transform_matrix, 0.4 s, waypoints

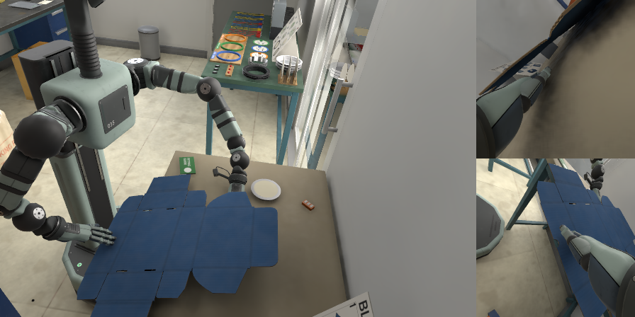R 242 -360 799, -5 -4 -100, 70 71 -6, 24, tips 47 87 63, 22 120 81, 4 128 87, -14 119 85. L 593 -55 788, 11 -36 -93, -28 88 -37, 25, tips 46 -87 63, 22 -120 81, 4 -129 86, -14 -122 82. Base. Camera 809 -748 1628, -23 75 -62, 93 36 9
right matrix: -0.715 0.698 -0.045 0.242 0.700 0.713 -0.042 -0.360 0.003 -0.062 -0.998 0.799; gripper: 0.024; thumb: 0.047 0.087 0.063; index: 0.022 0.120 0.081; middle: 0.004 0.128 0.087; ring: -0.014 0.119 0.085
left matrix: -0.953 -0.283 0.111 0.593 -0.304 0.883 -0.357 -0.055 0.003 -0.374 -0.928 0.788; gripper: 0.025; thumb: 0.046 -0.087 0.063; index: 0.022 -0.120 0.081; middle: 0.004 -0.129 0.086; ring: -0.014 -0.122 0.082
base: 0.000 0.000 0.000

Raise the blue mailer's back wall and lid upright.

right matrix: -0.705 0.708 -0.049 0.251 0.710 0.703 -0.046 -0.356 0.002 -0.067 -0.998 0.839; thumb: 0.046 0.087 0.064; middle: 0.004 0.129 0.084; ring: -0.015 0.122 0.082
left matrix: -0.953 -0.283 0.111 0.593 -0.304 0.884 -0.356 -0.055 0.003 -0.373 -0.928 0.788; gripper: 0.024; index: 0.023 -0.120 0.081; middle: 0.004 -0.128 0.086
base: 0.000 -0.001 0.001
